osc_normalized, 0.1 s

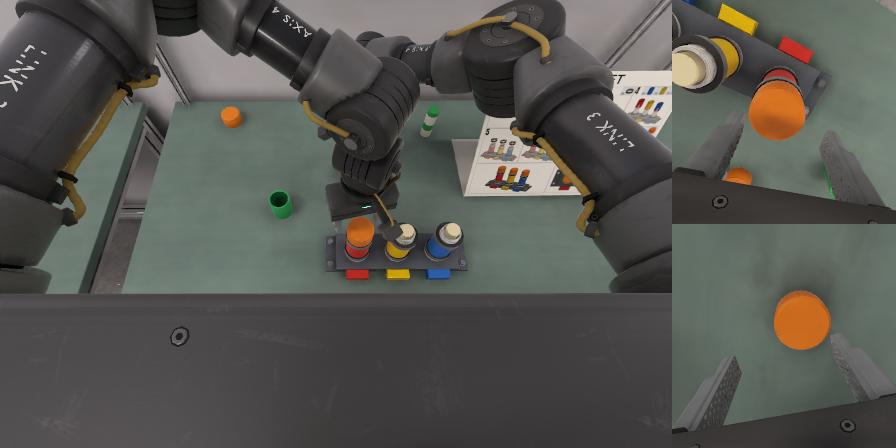R 580 -59 71, 0 -1 -100, 91 42 0, 80. L 358 -43 186, 0 0 -100, -23 97 0, 67. Base. Camera 110 -1 720, 41 0 -91, 0 -100 0

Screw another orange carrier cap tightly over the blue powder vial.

[0.023, 0.032, -0.020, 0.015, 0.009, -0.001, -0.45, 0.002, 0.111, 0.012, -0.002, -0.003, 0.115, -0.22, 0.000, 0.000, 0.000]
